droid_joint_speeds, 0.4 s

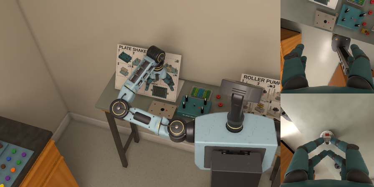R joints 81 121 -111 109 -95 61 -150, 209 -566 38, 0 0 -100, 75 -66 0, 13, tips 19 -14 131, 19 14 131, -19 6 128, -19 -6 128. L joints 110 78 -81 113 -73 115 -51, 379 345 345, 0 0 -100, 0 -100 0, 112, tips 19 66 131, 19 -66 131, -19 -66 131, -19 66 131. Torso joints 783. Base. Camera -787 138 1638, 64 17 -75, 12 -98 -12

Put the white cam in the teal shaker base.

[0.03, 0.03, 0.03, 0.03, 0.00, 0.06, 0.00, 1.00, 0.000, 0.000, 0.000, 0.000, 0.000, 0.000, 0.000, 0.000, 0.000, 0.000, 0.000, 0.000, 0.00, 0.00, 0.00, 0.00, 0.00, 0.01, 0.00, 0.00, 0.000, 0.000, 0.000, 0.000, 0.000, 0.000, 0.000, 0.000, 0.000, 0.000, 0.000, 0.000, -0.002, 0.000, 0.000, 0.000]
